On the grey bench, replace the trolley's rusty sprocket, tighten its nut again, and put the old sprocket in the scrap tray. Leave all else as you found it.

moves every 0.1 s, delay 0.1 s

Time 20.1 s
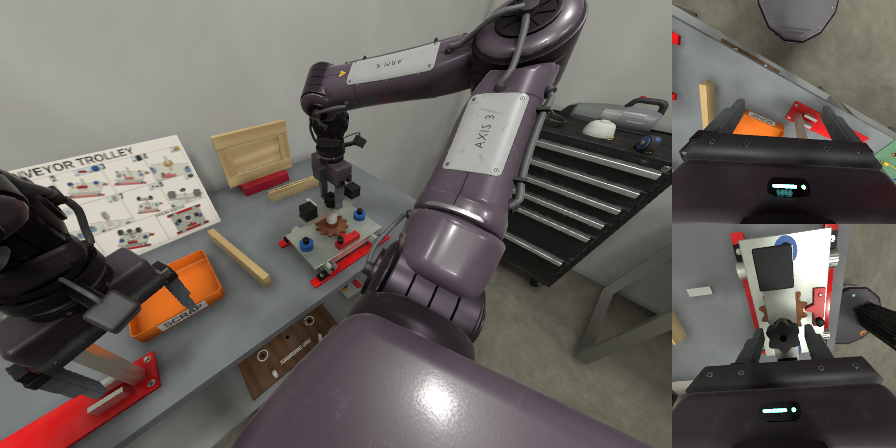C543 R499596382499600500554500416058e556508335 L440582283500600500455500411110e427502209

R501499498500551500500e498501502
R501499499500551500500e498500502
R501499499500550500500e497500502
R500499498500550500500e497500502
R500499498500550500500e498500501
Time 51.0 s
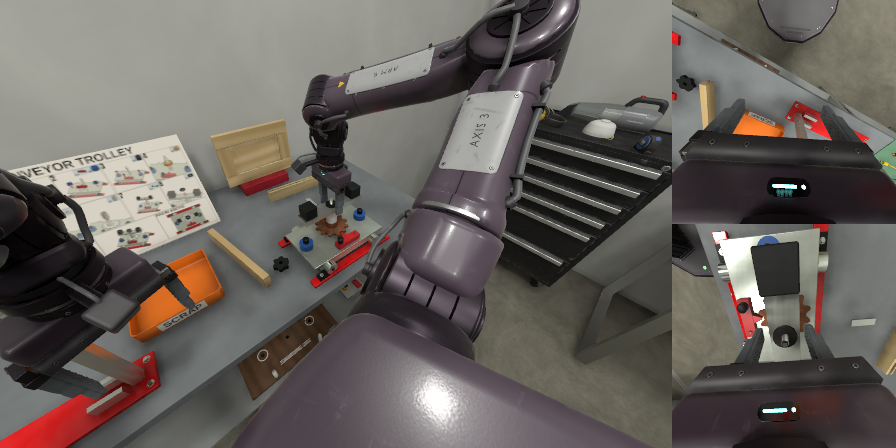C543 R499601382501600500436501577058e556508336 L440582283500600500455500411110e427502208

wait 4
R500500499
R500500500500500500460
R500500500500500500460
R500499499500500500460
hold
R501499498500500500460
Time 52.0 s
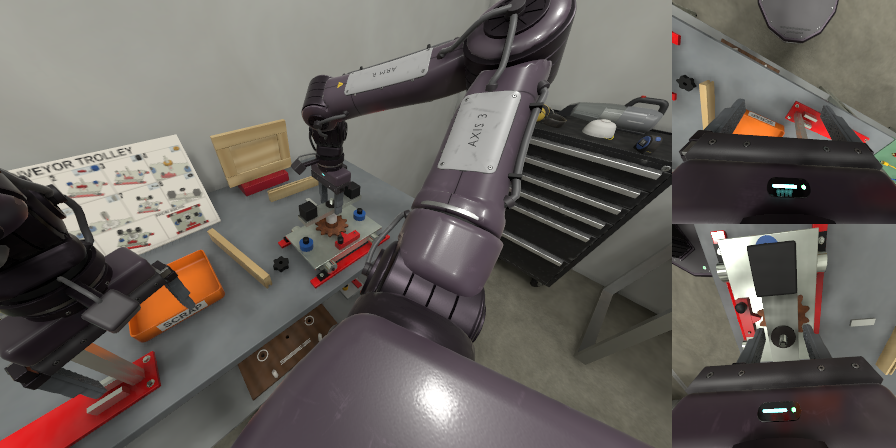C543 R499602382501600500436501577047e555508336 L441582283500600500455500411110e427502208

R501499499500500500490
R501499499500500500490
R501499499501500500490
hold
hold
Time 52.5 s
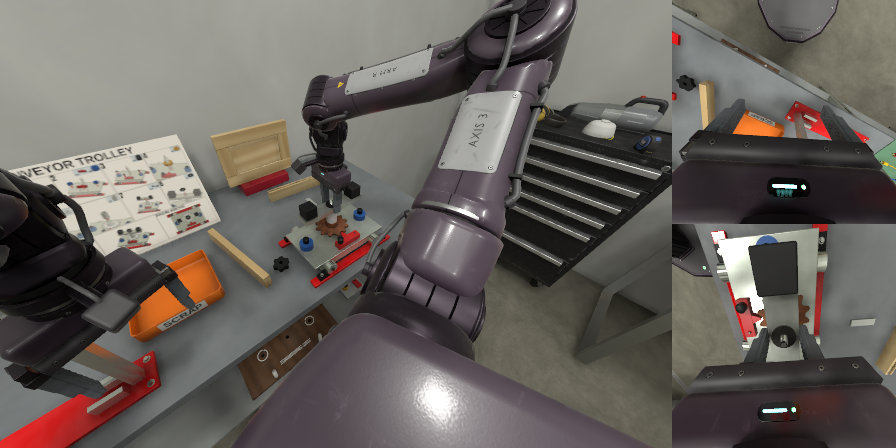C543 R499602382501600500436501577042e555508336 L441582283500600500455500411110e427502209

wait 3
R500498499
R500497499
R501496499
R501495499
R501494499
R500494499
R500495499
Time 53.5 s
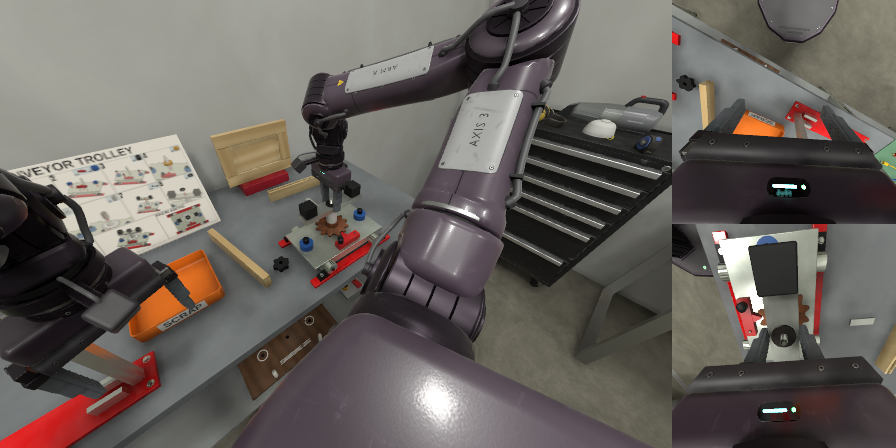C543 R499601382501600500436501577042e555508336 L441582283500600500455500411110e427502208

hold
hold
R501495500
R501494500
R501493500
R501492500
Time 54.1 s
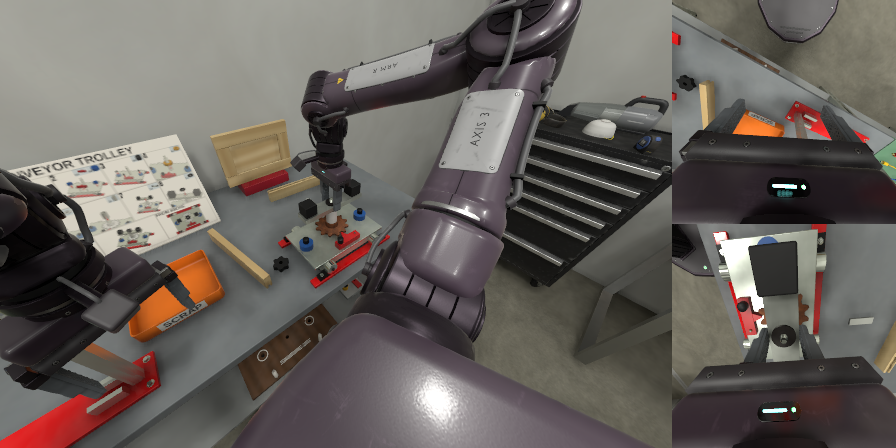C543 R499600382501600500436501577042e555507336 L440582283500600500455500411110e427502208

R500492499
R500492499
R500492498
R501492498
R501491498
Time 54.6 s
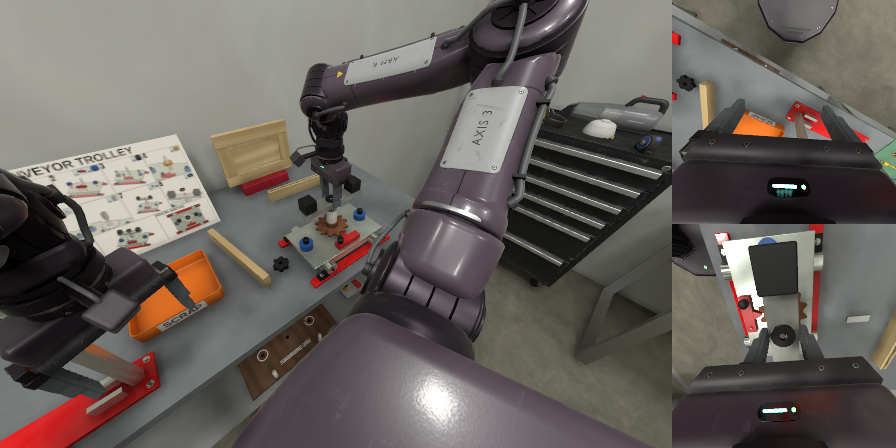C543 R499597382501600500436500577042e555506334 L441582283500600500455500411110e427502208

R501491498
R500492498
R500492499
R501493499
R501493498
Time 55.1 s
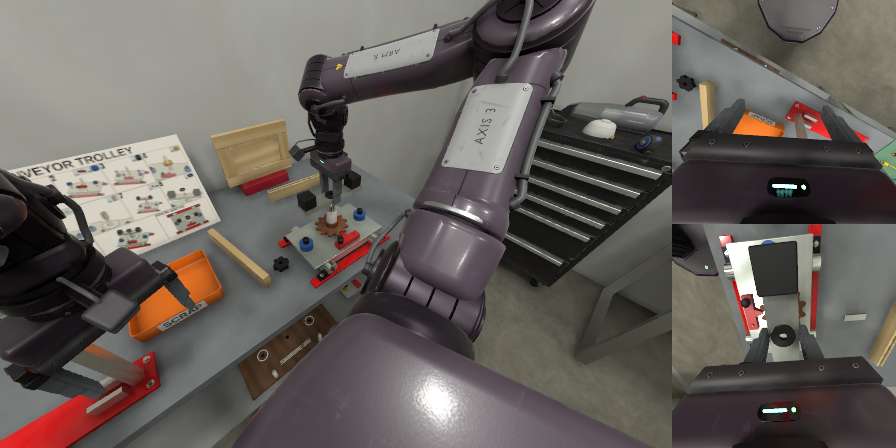C543 R499593382501600500436500577042e555505333 L441582283500600500455500411110e427502208

R501494498
R501494498
hold
hold
hold
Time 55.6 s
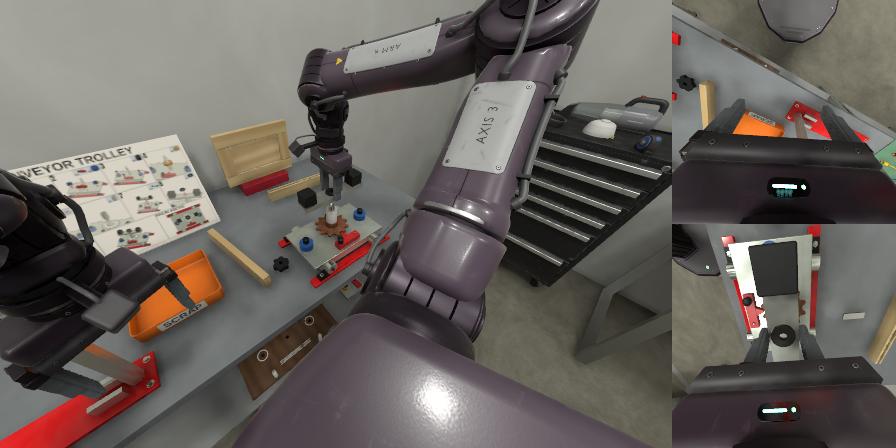C543 R499591382501600500436500577042e555504332 L441582283500600500455500411110e427502208

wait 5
R501495498
R500493499
R497491500
R493491501
R487495505
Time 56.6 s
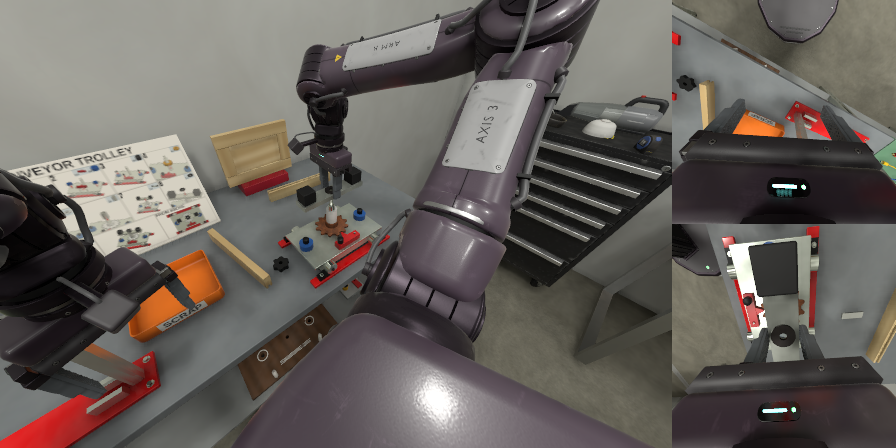C543 R499589383501600500436500577042e554503332 L440582283500600500455500411110e427502208

R482500508
R477502510
R474502512500500501500
R472502513
R470502514
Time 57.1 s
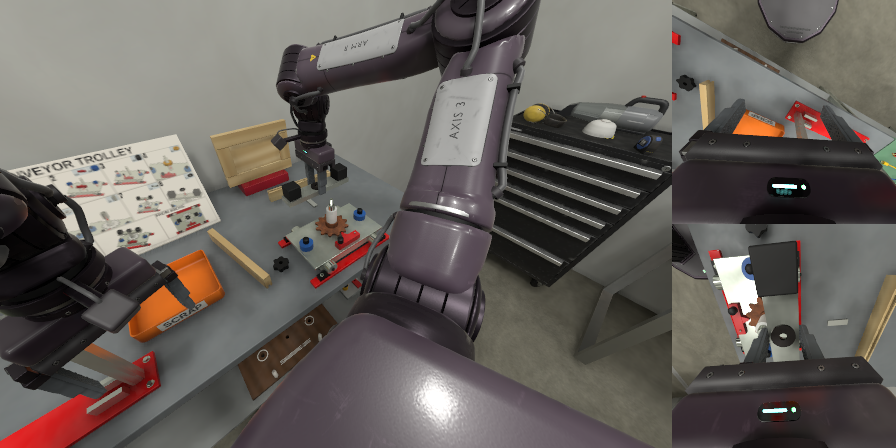C543 R487590388501600500436501577042e543503337 L441582283500600500455500411110e427502208

R469502514
R469502514
R469503514
R470505515
R473511514
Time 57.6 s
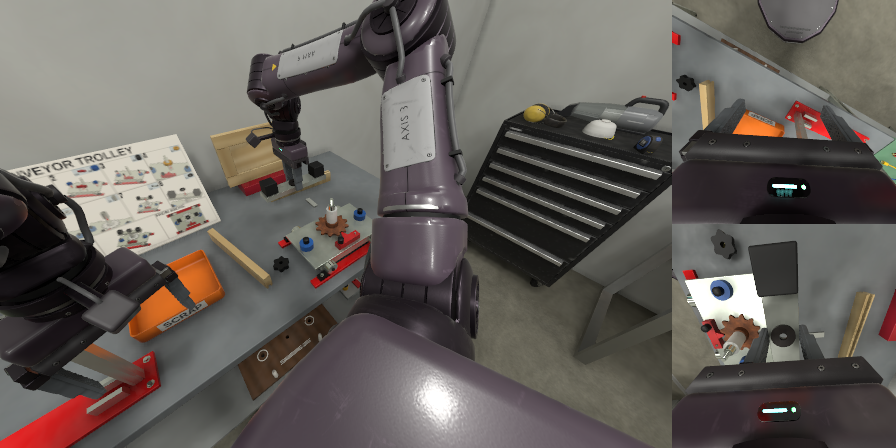C543 R470593397501600499436501577042e523505342 L441582283500600500455500411110e427502208

R475518512
R479524509
R483527507
R487530506
R491532505
